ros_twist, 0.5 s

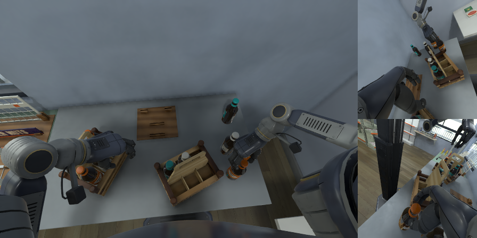R 261 -276 180, -29 -5 -96, -18 98 0, 48, tips 15 15 124, 24 78 125, 6 78 125, -10 41 66, -21 39 59. L 272 152 333, 0 0 -100, -53 85 0, 42, tips 15 -18 124, 24 -75 125, 6 -75 125, -10 -41 66, -21 -40 60. Base. Head -6 60. Camera 98 -7 855, 49 -5 -87, -10 -99 0

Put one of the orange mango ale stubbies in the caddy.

right_twist: {linear: {x: 0.000, y: 0.000, z: 0.000}, angular: {x: 0.00, y: 0.00, z: 0.00}}
right_gripper: {position: 0.034}
right_thumb: {thumb_x: 0.000, thumb_y: 0.017, thumb_z: 0.000}
right_index: {index_x: 0.000, index_y: -0.016, index_z: 0.000}
right_middle: {middle_x: 0.000, middle_y: -0.015, middle_z: 0.000}
right_ring: {ring_x: 0.000, ring_y: 0.000, ring_z: 0.000}
right_little: {little_x: 0.000, little_y: 0.000, little_z: 0.000}
left_twist: {linear: {x: 0.000, y: 0.000, z: 0.000}, angular: {x: 0.00, y: 0.00, z: 0.00}}
left_gripper: {position: 0.042}
left_thumb: {thumb_x: 0.000, thumb_y: 0.000, thumb_z: 0.000}
left_index: {index_x: 0.000, index_y: 0.000, index_z: 0.000}
left_middle: {middle_x: 0.000, middle_y: 0.000, middle_z: 0.000}
left_ring: {ring_x: 0.000, ring_y: 0.000, ring_z: 0.000}
left_little: {little_x: 0.000, little_y: 0.000, little_z: 0.000}
cmd_vel: {linear: {x: 0.000, y: 0.000}, angular: {z: 0.000}}
head: {pan: 0.00, tilt: 0.00}
